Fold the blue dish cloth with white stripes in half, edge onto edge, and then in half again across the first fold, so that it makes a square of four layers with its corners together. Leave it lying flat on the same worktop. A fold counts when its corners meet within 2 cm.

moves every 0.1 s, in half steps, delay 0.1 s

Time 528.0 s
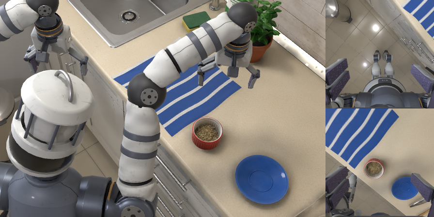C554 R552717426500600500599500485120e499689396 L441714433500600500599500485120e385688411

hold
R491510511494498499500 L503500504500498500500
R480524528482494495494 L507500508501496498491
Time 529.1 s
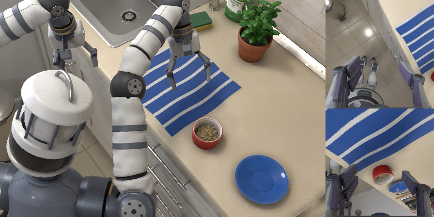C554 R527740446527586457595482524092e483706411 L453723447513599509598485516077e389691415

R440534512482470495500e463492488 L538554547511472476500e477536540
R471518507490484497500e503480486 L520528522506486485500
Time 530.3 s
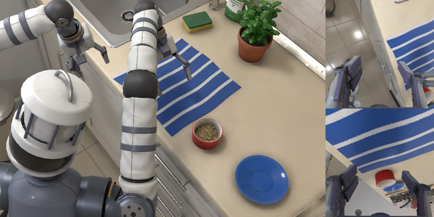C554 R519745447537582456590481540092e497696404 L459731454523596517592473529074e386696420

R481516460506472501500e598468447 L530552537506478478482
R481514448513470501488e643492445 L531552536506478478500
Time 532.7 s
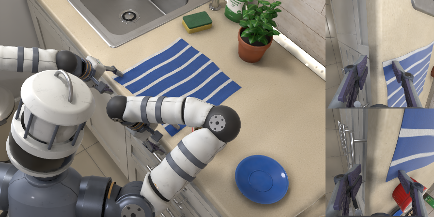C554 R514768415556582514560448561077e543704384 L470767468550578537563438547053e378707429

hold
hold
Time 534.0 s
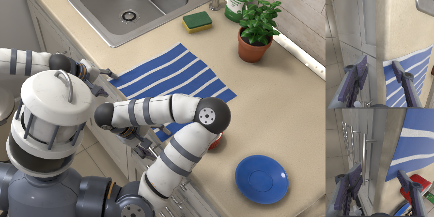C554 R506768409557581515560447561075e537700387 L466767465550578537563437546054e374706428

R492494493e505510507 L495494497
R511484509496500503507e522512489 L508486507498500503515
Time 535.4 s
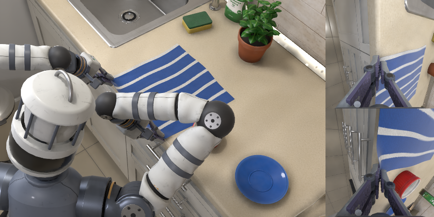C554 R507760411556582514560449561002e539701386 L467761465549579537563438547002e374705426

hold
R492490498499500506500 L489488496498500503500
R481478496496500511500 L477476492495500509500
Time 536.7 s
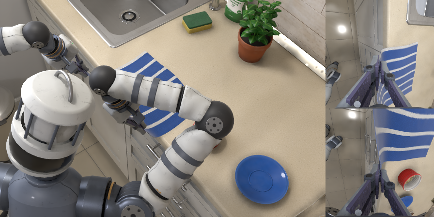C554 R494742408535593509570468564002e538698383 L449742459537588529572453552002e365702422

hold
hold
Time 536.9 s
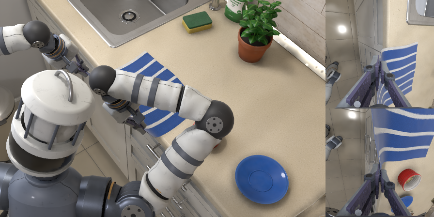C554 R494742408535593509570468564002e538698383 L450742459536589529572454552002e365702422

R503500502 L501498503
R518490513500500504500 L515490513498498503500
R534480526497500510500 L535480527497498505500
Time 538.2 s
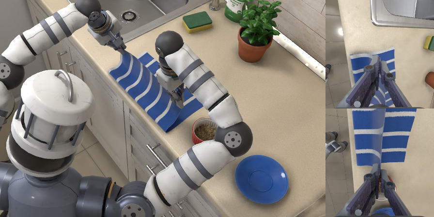C554 R524742431516599503575486565002e552712378 L480742483531590531573456553002e412712425

R540548534501498503500 L542550535511500492500
R538546530501500503500 L537548532511498492500
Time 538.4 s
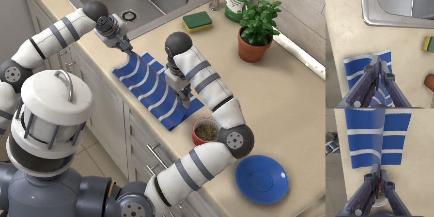C554 R529747435514599503575488565002e553714379 L484748487533588534572454551002e416715426

R533542528501500503500 L532544529512498491500
R531538527501500503500 L531540527512500491500
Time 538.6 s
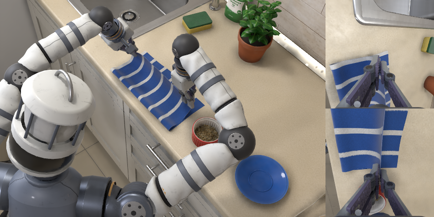C554 R532751437513599503575488565002e554715379 L487751489535587536571451550002e417717426

R526536524 L526534524511500492500
R523534520 L521528519508500493500
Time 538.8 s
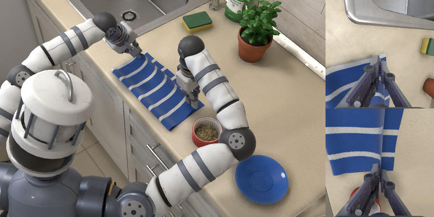C554 R535755440512599502575490565002e554717380 L490756492537584539570447548002e418720427

R515526513 L517518514507500495500
R509518508502500501512 L510510510505500496512
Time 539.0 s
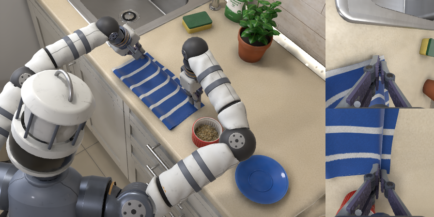C554 R538758442512599502575490565002e555719380 L493759494539582542568444547002e419722427

R505510503
R502504501500500500500 L501502503
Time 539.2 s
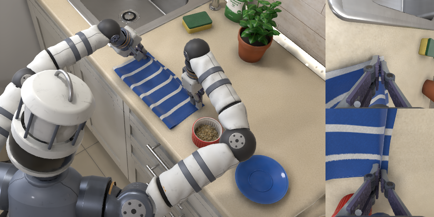C554 R539761443511599503575490565002e555720380 L494760495540581543568442546002e419723427

hold
hold
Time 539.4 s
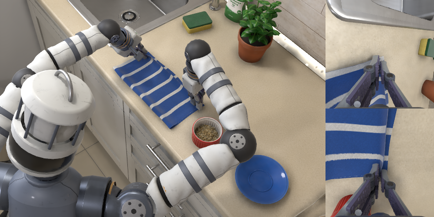C554 R539761443511599503575489565008e555720380 L494760495540581543567442546005e419723427

L500502500
hold
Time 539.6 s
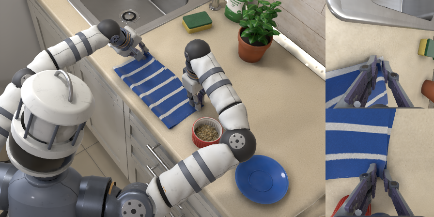C554 R539761443511599503575489565014e555720380 L494760495540581543567442546013e419723427

hold
R502490501500500500508 L500488500502500501508
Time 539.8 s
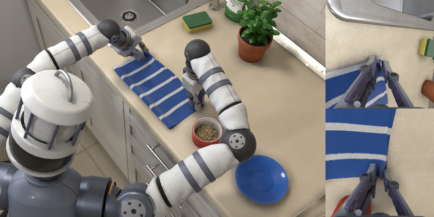C554 R539761443511599503575489565014e555720380 L494760495540581543567442546013e419723427

R501480503500500500535e497500505 L500474500500500500519
R501472503 L497468496
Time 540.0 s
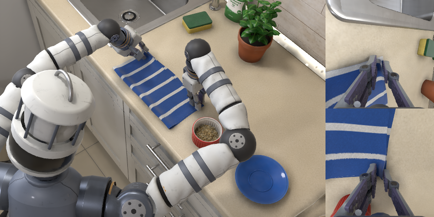C554 R539759443511599503575490565016e555719381 L494757495540580544567442545014e420722427

R500470500500500500540 L494470490500500500531
R495462502500496500540 L486464485e471476507
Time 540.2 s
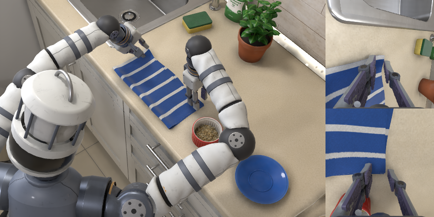C554 R539757444511599503575490565046e555719381 L494755495540581543567442546025e420722426

R488454505500490500524 L476458482499500502500
R476456514495470502500 L466460483494500503500
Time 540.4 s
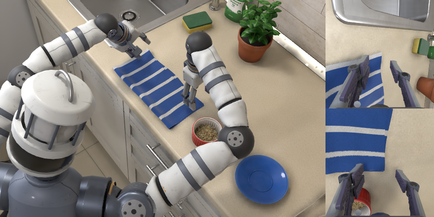C554 R538751444511599503573490568081e553717382 L491750492540581544567442545045e416718427

R465464522492448502500 L459470484491502504500
R456476526492436502500 L451480481489502503500
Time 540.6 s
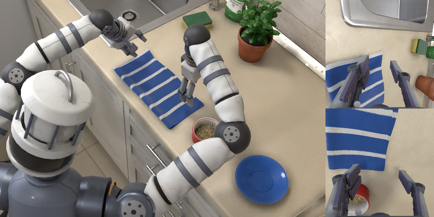C554 R536748445510600502565492576080e551715383 L488747491539582542568443547045e414716427

R452484528494434503500 L441486474489502503500
R453490526495436504500 L435490465492502502500
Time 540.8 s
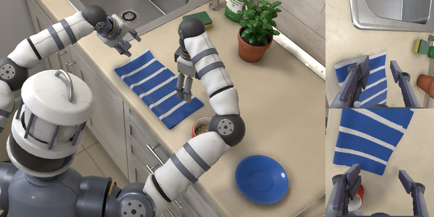C554 R530745449508600501540496592080e546712389 L482745488539584538569446548045e406712428

R451494525495436504500e475500532 L431494464493502501500
R450498527498434503500e475504536 L429500460493502501500
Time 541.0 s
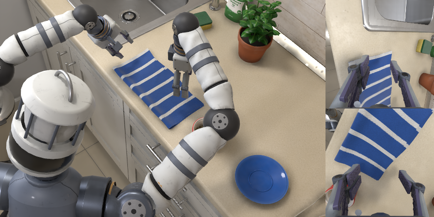C554 R525745451506600501519498598080e544712392 L475744485539584537569447549045e396708429

R450502527498432503500 L430506461
R450508527498432503500 L430512461494502499500
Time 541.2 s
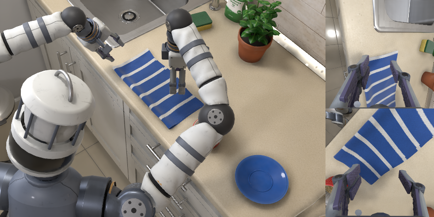C554 R521745454505600501501499600080e542712394 L470744482539585536569447549045e391707429

R451514525498434503500e470492525 L431512464495502497500e411500496
R450522527497436505500 L429500463497502494500e409504490
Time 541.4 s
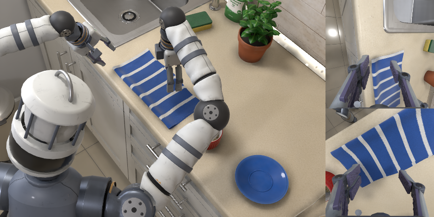C554 R515746457503600501471500596080e538712398 L461746477541585535569447549045e377706428

R453528526497438505500 L433484465498502492500
R461532520500448504500 L444464469498502492500
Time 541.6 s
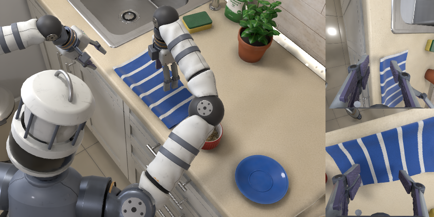C554 R510749460501600500451501587080e535713401 L454744473544583535567444549045e368706426

R473530515501462503500 L462454478498500495500
R487520507501480503500 L482466487499500497500
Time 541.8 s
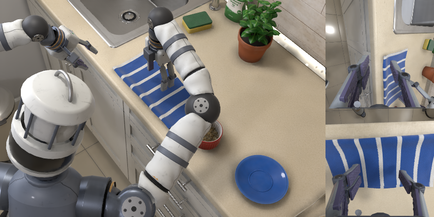C554 R507752461501600500438501579080e534714403 L450740471546582535566443548045e363705423

L493488496
R500500500
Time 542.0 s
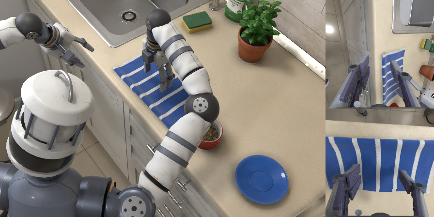C554 R506753461500600500436500577080e534715403 L449738470546582535566442549045e362704423

hold
hold
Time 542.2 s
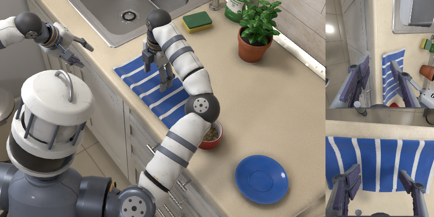C554 R506753461500600500436500577080e534715403 L449738470546582534566443549045e362704423

R503518502500504500500
R507534504500508500500
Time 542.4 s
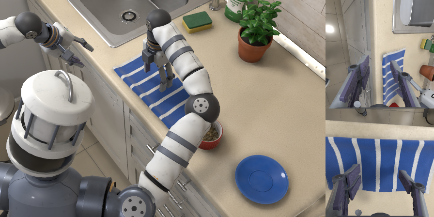C554 R506754461500600500437500577080e535715403 L449738470546582534566443549045e362704423

R505544503
R502538501
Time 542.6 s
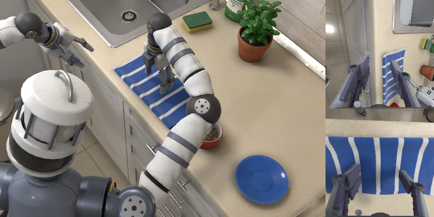C554 R507757462500600500439500579080e535716403 L449738470546582534566443549045e362704423

R500530500
R500520500
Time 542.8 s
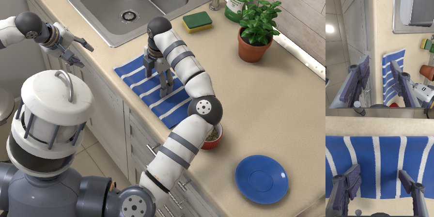C554 R507762462500600500439500579080e537718403 L449738470546582534566443549045e362704423

hold
hold
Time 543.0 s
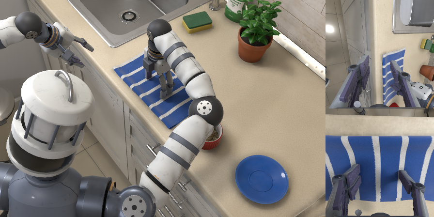C554 R507762462500600500439500579081e537718403 L449738470546582534566443549045e362704423

hold
R504504505500510500500
R511504509500520500500
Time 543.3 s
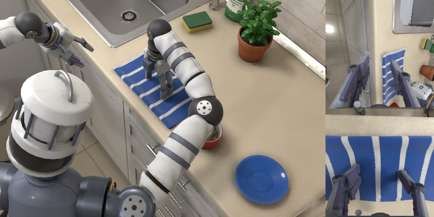C554 R507762462500600500439500579081e537718403 L449738470546582534566443549045e362704423

R519504515500530500500
R524504518500538500500
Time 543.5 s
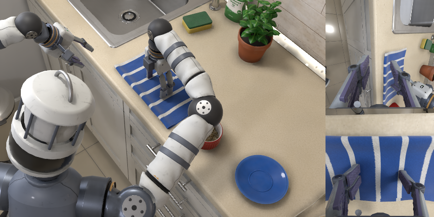C554 R508762463500600500446500584081e536718403 L449738470546582534566443549045e362704423

R528504520500540500500e496506507
R531504522500540500500e495508509
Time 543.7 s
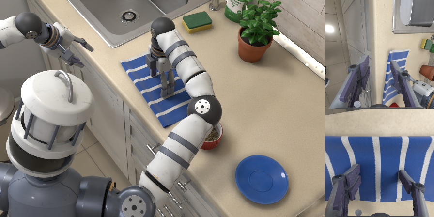C554 R510762464500600500455500589081e536718404 L449738470546582534566443549045e362704423

R531504522501540498500e493504508
R529504521501542498500e492504509
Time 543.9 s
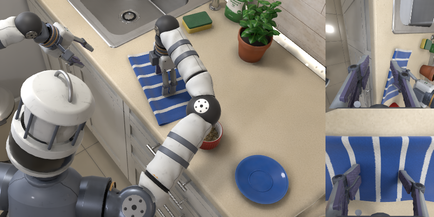C554 R513762466499600500468500595081e535719404 L449738470546582534566443549045e362704423

R526504519501540498500
R524504518500540500500
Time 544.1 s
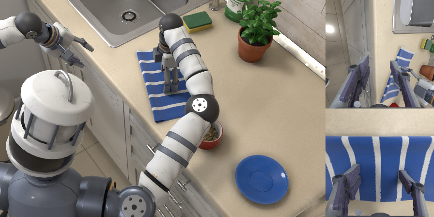C554 R516762469500600500485500599081e534719406 L449738470546582534566443549045e362704423

R522504514500540500500
R520504514501542498500
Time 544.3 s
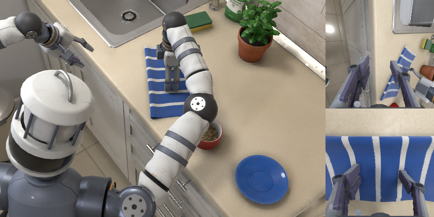C554 R519762471499600500499500600081e533719407 L449738470546582534566443549045e362704423

R516504512501540498500
R515504511501542498500
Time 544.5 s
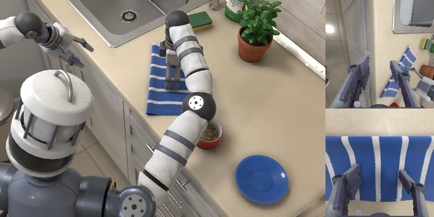C554 R520762472500600500513500599081e532719407 L449738470546582534566443549045e362704423

R511504509500540500500
R506504506500540500500
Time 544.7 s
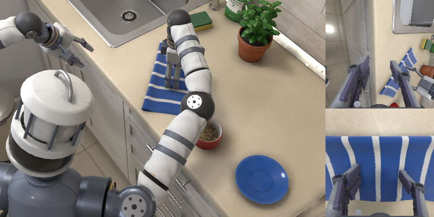C554 R522762473500600500527500596081e531719407 L449738470546582534566443549045e362704423

R503504504500542500500
R501504503501542498500
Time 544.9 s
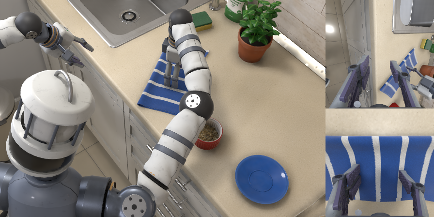C554 R522762473500600500540500592081e531718408 L449738470546582534566443549045e362704423

R498504499500542500500e503502499
R496504495500540500500
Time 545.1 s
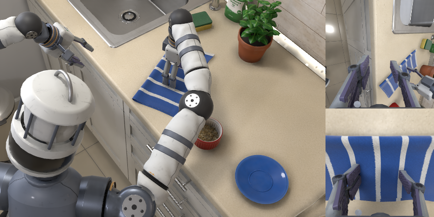C554 R522762473500600500553500585081e531718407 L449738470546582534566443549045e362704423

R492504493500540500500
R488504493500540500500
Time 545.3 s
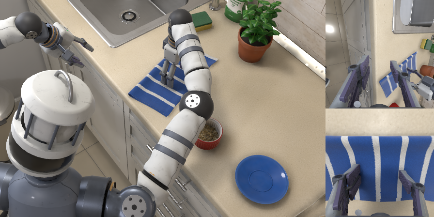C554 R522762473500600500562500579081e531718407 L449738470546582534566443549045e362704423

R488504493498534499500
R491504492498526499500
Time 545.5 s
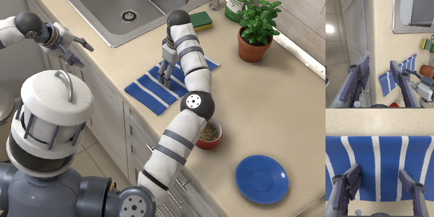C554 R520762472500600500574500567081e532717406 L449738470546582534566443549045e362704423

R494504494500516500500
hold
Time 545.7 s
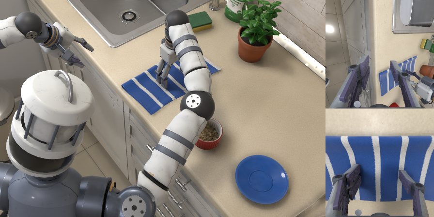C554 R519762471500600500579500561081e532717406 L449738470546582534566443549045e362704423

hold
hold
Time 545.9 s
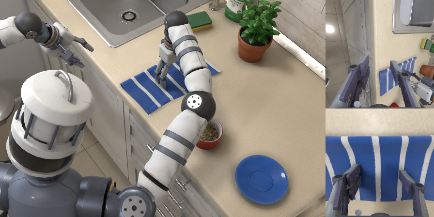C554 R519762471500600500580500560081e532717406 L449738470546582534566443549045e362704423

R500488500 L509506496498500499500
R497468496 L520512493495500497504
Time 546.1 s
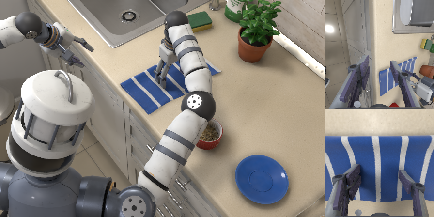C554 R519762471500600500580500560080e532717406 L449738470546582534566443549045e362704423

R488452484506502494500e504478484 L531518490490500497500
R476446466514502487503e523468463 L537522487487500499505
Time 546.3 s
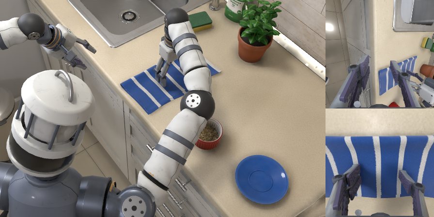C554 R518757470501600501581498559080e532714405 L452740469547582532565443551045e364705424

R464456445522504480503e537460443 L541524484487502499500
R458472433526504478500e538462436 L541524484488502500509
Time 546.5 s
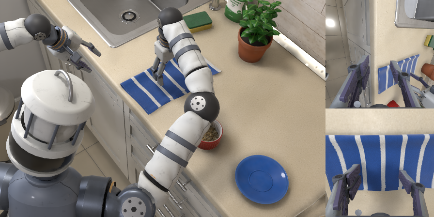C554 R515752465508599509581488558080e536710399 L456743467547584527565446553050e368705425

R450484426528504474500e529466441 L547530481488500498500
R449492423531504474500e520476456 L558536478487498495503
